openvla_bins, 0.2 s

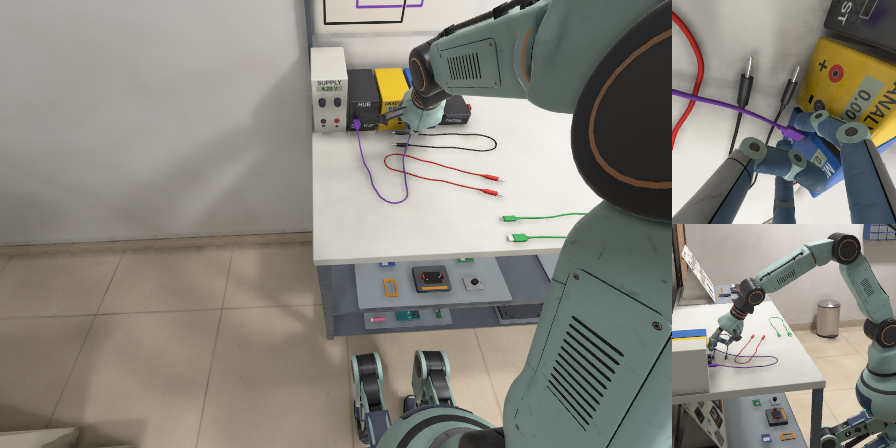R 195 -242 656, 14 2 99, 23 -97 -1, 31, tips 0 28 102, 18 11 147, -18 10 146. Base. Camera 451, 0 -55 -84

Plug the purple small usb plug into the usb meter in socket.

128 127 129 126 131 131 55 128 128 128 128 128 128 128 128 128 128 128 128
